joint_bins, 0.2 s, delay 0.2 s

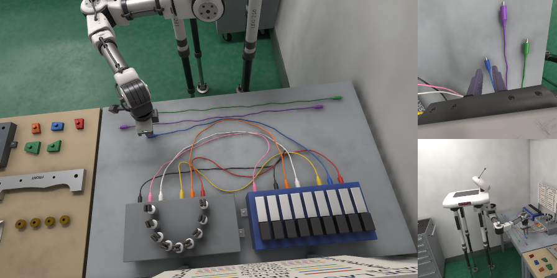R joints 86 88 -90 125 81 -94 112, 611 -192 59, 3 -13 -99, -96 -27 0, 22. Torso joints 607. Base. Camera 945 106 824, -38 -10 -92, -10 99 -6

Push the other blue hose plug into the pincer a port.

128 123 121 126 120 132 127 50 128 128 128 128
